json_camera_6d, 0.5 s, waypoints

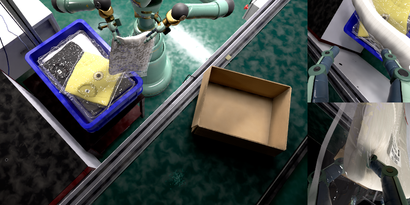R -147 -263 1000, 31 74 59, 12 -65 75, 0, tips 0 -9 94, 0 1 95. L -26 -276 984, -74 45 50, 12 -64 76, 47, tips 0 31 101, 0 -27 102. Camera 1486, 4 -33 -94
{"right": {"position": [-0.147, -0.263, 1.000], "rotation": [-0.942, 0.169, 0.290, 0.116, -0.646, 0.755], "gripper": 0.000, "thumb": [0.000, -0.009, 0.094], "index": [0.000, 0.001, 0.095]}, "left": {"position": [-0.026, -0.276, 0.984], "rotation": [-0.658, -0.620, -0.427, 0.116, -0.644, 0.756], "gripper": 0.047, "thumb": [0.000, 0.031, 0.101], "index": [0.000, -0.027, 0.102]}}

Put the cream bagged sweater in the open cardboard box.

{"right": {"position": [-0.147, -0.263, 0.999], "rotation": [-0.942, 0.167, 0.290, 0.117, -0.646, 0.755], "gripper": 0.000, "thumb": [0.000, 0.000, 0.090], "index": [0.000, -0.015, 0.085]}, "left": {"position": [-0.017, -0.288, 0.985], "rotation": [-0.659, -0.619, -0.428, 0.117, -0.646, 0.755], "gripper": 0.083, "thumb": [0.000, 0.050, 0.096], "index": [0.000, -0.049, 0.097]}}
